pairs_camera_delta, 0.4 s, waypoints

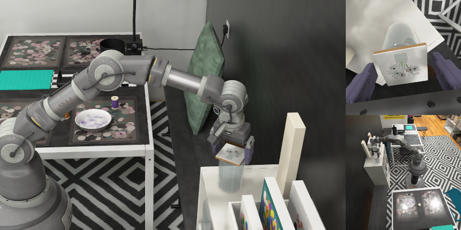R 174 112 1597, 7 72 69, -87 -29 40, 94. Camera 1257, 3 -84 -54

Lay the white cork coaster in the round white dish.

position x=+0 y=+0 z=+0 grip=-34
